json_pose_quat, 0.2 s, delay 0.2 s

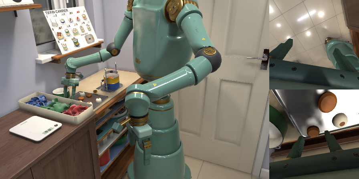R 496 -329 842, 23 20 -95, -62 78 1, 56. L 383 524 958, 0 0 -100, 0 -100 0, 110. Base. Camera 660 1142 1489, -36 -84 -40, -91 41 -3
{"right": {"position": [0.496, -0.329, 0.842], "rotation": [0.143, -0.325, 0.933, 0.056], "gripper": 0.056}, "left": {"position": [0.383, 0.524, 0.958], "rotation": [0.000, 1.000, 0.000, -0.001], "gripper": 0.110}, "base": [0.000, 0.000, 0.000]}

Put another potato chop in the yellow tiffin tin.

{"right": {"position": [0.497, -0.329, 0.838], "rotation": [0.146, -0.325, 0.933, 0.050]}, "left": {"position": [0.383, 0.524, 0.959], "rotation": [0.000, 1.000, 0.001, 0.000]}}
